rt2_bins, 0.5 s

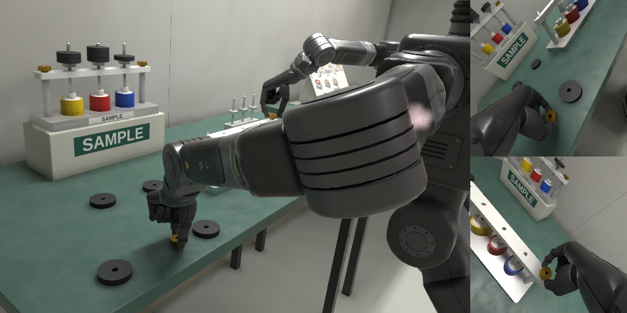R 467 -126 1003, 1 0 -100, 96 29 0, 8, tips 4 30 124, 25 61 125, 7 45 70, -10 42 62, -22 41 56. L 328 391 867, 0 0 -100, -87 49 0, 12, tips 15 -28 124, 15 -65 125, 7 -45 63, -10 -43 56, -22 -42 51. Base. Camera -119 847 1272, 55 -76 -35, -79 -61 9

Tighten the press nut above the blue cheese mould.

0 128 128 128 128 128 128 254 132 124 129 124 133 130 128 128 128 128 128 128 128 128 128 128 128 128 128 128 128 255 128 128 128 128 128 128 128 128 128 128 128 128 128 128 128 128 128 128
